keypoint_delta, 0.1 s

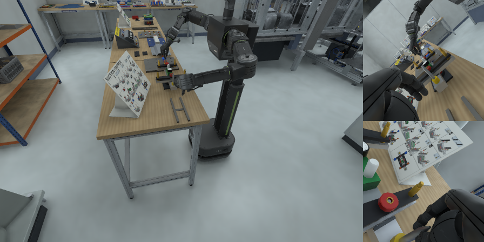R -123 562 1405, 0 100 -2, -81 -1 -58, 0, tips 8 34 104, 19 46 106, 6 38 59, -8 34 53, -18 34 47. L 11 525 849, -8 94 33, 23 34 -91, 52, tips 13 -7 105, 20 -71 106, 6 -72 105, -9 -34 55, -18 -33 50. Base. Camera 1595, 1 67 74, 100 -2 0

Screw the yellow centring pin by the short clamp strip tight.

R500500501t507505498i498493497m500500500r500500500l500500500 L500500500501501496499498504t500500500i500500500m500500500r500500500l500500500 B500500500
